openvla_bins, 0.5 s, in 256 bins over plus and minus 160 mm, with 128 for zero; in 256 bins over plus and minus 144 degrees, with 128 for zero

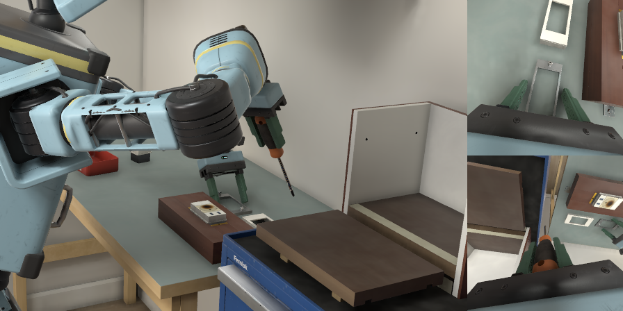R 72 -30 1519, 35 79 50, -75 -7 65, 33. L -8 113 1968, 24 95 -22, -87 11 -48, 68. Base. Camera 728, 5 -95 -31

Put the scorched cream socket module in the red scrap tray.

128 128 128 128 128 128 0 128 112 123 128 128 128 167 128 128 128
